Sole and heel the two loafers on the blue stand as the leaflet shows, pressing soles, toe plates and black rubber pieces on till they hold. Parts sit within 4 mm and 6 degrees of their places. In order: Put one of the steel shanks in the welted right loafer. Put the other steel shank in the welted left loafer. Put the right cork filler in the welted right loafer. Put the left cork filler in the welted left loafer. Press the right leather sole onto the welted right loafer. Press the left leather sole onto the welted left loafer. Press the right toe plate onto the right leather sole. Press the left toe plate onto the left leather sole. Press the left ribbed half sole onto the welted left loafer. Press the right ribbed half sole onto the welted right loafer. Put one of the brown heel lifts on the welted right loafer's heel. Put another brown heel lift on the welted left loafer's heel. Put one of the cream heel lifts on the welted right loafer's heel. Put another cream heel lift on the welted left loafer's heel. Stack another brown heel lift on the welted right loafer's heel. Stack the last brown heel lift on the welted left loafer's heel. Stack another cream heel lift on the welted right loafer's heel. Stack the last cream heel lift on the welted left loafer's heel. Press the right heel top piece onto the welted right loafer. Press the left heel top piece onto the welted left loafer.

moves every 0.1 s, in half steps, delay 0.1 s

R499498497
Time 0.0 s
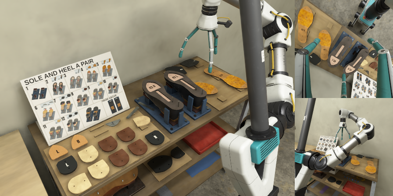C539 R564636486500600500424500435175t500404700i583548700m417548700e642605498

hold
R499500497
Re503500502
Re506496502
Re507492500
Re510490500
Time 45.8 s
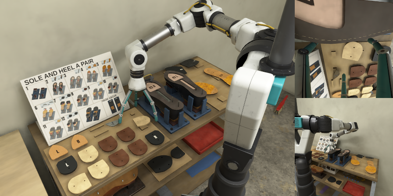C539 R491700466499598482512482402175t500403699i584548700m416548700e566597518

R488498514
R488498514
R488498517
R488498514
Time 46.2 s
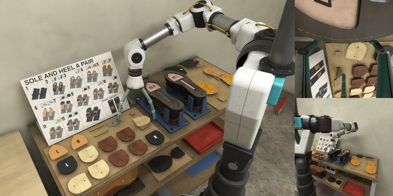C539 R490700468499598482512482402175t500403699i584548700m416548700e565597518

R487498515
R488498514
R488498514
R488498514
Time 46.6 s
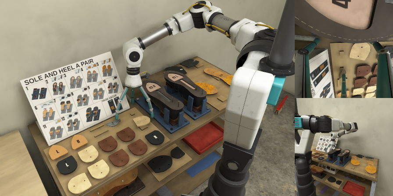C539 R487700472499598482512482402175t500403699i584548700m416548700e565598517

R490498513
R493498508
hold
R499498498
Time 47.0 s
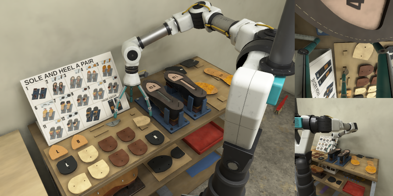C539 R486700474499598482512482402175t500403699i584548700m416548700e564598517

hold
hold
Rt500501500
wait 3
Rt500499500
hold
hold
R492496493498510491500
R487494490497520487500
R489494489497518487500
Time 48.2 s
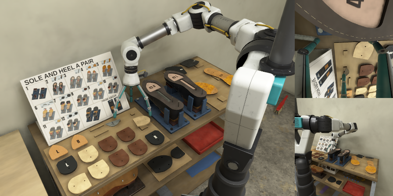C539 R485700473501598481507481402175t500403699i584548700m416548700e562598516

R499496493
R508496497
R508498501500502500500
R501498504
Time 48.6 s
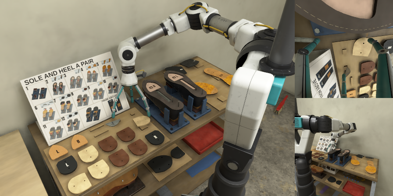C539 R485700473504598480502480402175t500403699i584548700m416548700e561598516

R496498508
R495498509
R495498509
R495498509
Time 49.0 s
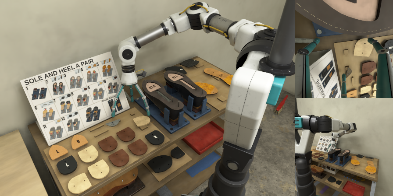C539 R484700474504598480502480402175t500403699i584548700m416548700e561599516

R495498506
hold
Rt500501500
hold
hold
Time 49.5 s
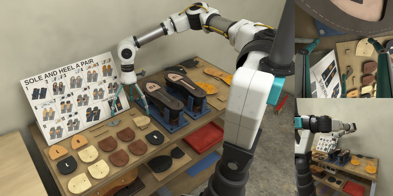C539 R483700476504598480502480402175t500404699i584548700m416548700e561599516

R502472496t500505500i495497500m505497500
R502444493t500511500i490494500m510494500
R502410493t500512500i490495500m509495500
R501392494t500512500i491495500m509495500e515448506
R500378503501496502500t500512500i491495500m509495500e514440505
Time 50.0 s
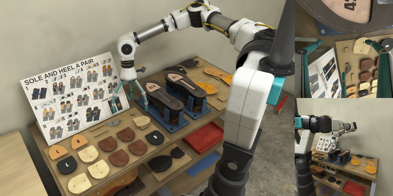C539 R484693475503598480502480402158t500415700i574543700m426543700e562595516

R498380517504488505500t500511500i491495500m509495500
R495398536510472510500t500511500i491495500m509495500
R492422555516456518500t500512500i491495500m509495500
R489448564523444520500t500511500i491495500m509495500
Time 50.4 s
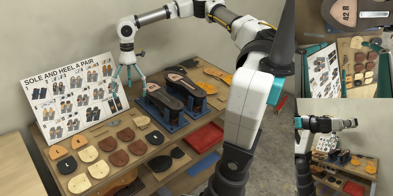C539 R483673478502598483509483402131t500430700i563536700m437536700e566585517

R489466567526438520500t500504500i491494500m509495500
R490482566528438519500t500504500i497498500m503498500
R489490567529438518500i497498500m503498500
R490496566532438515500t500501500
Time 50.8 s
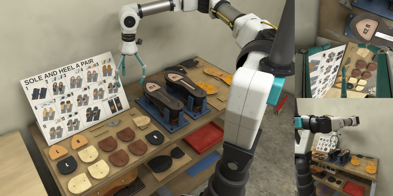C539 R480666493492600497548502412108t500441700i553530700m447531700e572581519

R489502564534438514500t500505500i491495500m508495500e523494507
R489510567536438510500t500501500i498499500m502499500e523496507
R487520568535440509500t500505500i496498500m504498500e521500507
R488544565535444506500t500498500i503502500m498501500
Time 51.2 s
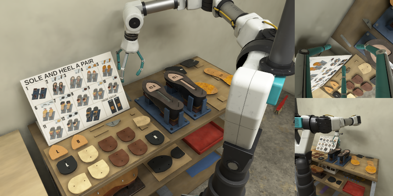C539 R478667506482598512576521438098t500444700i548527700m452528700e575580520

R490568559531452504500
R495592539522468503500
R498604520
R501602504
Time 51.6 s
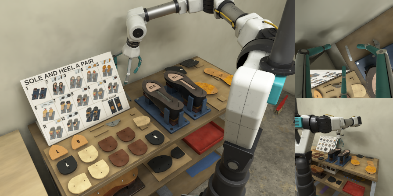C539 R475679516476594522588531464102t500443700i550529700m451528700e575585521

R500590497
R502572496
R502556496e488524497
R500538497
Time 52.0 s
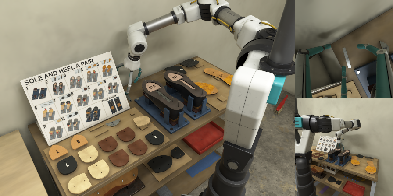C539 R475694517475594523588531465102t500443700i550529700m451528700e573591521

R500522497
R500510497
hold
hold
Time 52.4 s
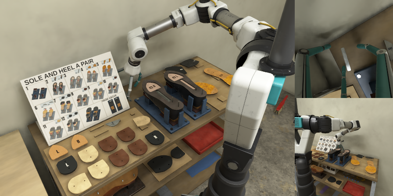C539 R475699517475594523588532465102t500443700i550529700m451528700e571593520

hold
R500498497
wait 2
R499498496
R496502495
R496504495
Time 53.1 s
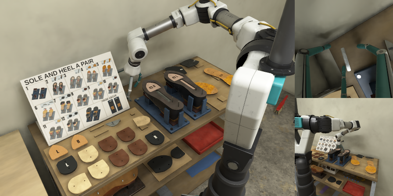C539 R475700516475594523588532465102t500443700i550529700m451528700e571593520

R498506497
R500504497
hold
R502502496
